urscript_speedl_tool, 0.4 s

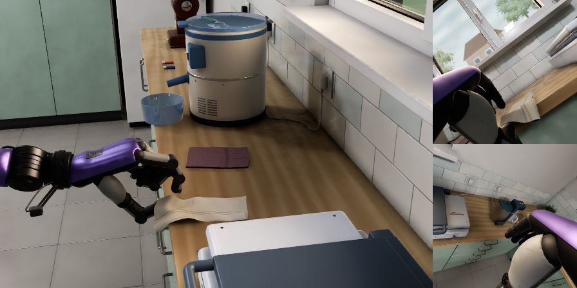R -272 229 410, 0 100 0, 81 0 -59, 168, tips 26 -19 216, 37 182 218, 7 183 219, -22 184 213, -49 181 180. L -130 662 1180, 72 69 7, -69 72 -7, 26, tips 29 -46 196, 29 -119 198, 11 -76 130, -17 -71 116, -37 -68 105. Camera 1556, -1 40 92, 100 3 0

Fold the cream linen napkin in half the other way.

speedl(in_tool([0.000, 0.000, 0.000, 0.00, 0.00, 0.00]), a=5) # right
rq_move(0) # right
set_thumb([0.000, 0.000, 0.000]) # right
set_index([0.000, 0.000, 0.000]) # right
set_middle([0.000, 0.000, 0.000]) # right
set_ring([0.000, 0.000, 0.000]) # right
set_little([0.000, 0.000, 0.000]) # right
speedl(in_tool([0.000, -0.008, -0.005, -0.04, -0.01, 0.00]), a=5) # left
rq_move(216) # left
set_thumb([0.000, 0.000, 0.000]) # left
set_index([0.000, 0.000, 0.000]) # left
set_middle([0.000, 0.000, 0.000]) # left
set_ring([0.000, 0.000, 0.000]) # left
set_little([0.000, 0.000, 0.000]) # left
